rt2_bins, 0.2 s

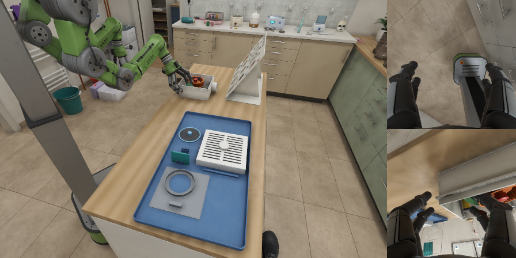R 521 -168 62, 24 -54 -81, 96 25 12, 76, tips 18 -46 147, 18 46 147, -18 45 147, -18 -45 147. L 373 268 56, 0 0 -100, 0 -100 0, 126, tips 18 74 147, 18 -74 147, -18 -74 147, -18 74 147. Base. Camera -90 -942 581, 51 58 -64, 76 -65 1

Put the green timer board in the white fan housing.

0 128 127 129 127 133 130 101 128 128 128 128 128 128 128 128 128 128 128 128 128 128 128 128 128 128 0 128 128 128 128 128 128 128 128 128 128 128 128 128 128 128
